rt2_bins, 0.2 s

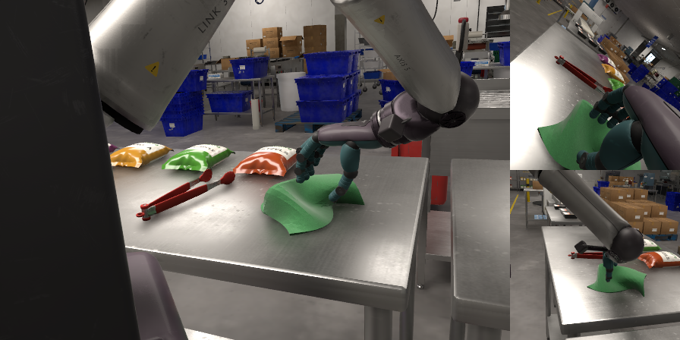R 261 -395 74, 35 23 -91, 76 50 42, 47, tips 15 15 125, 21 77 126, 4 77 125, -13 77 122, -27 81 109. Camera -332 -66 297, 90 -33 -27, -36 -93 -7

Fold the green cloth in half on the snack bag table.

0 137 128 139 112 152 123 146 128 133 127 128 124 127 128 126 127 128 128 128 128 128 128
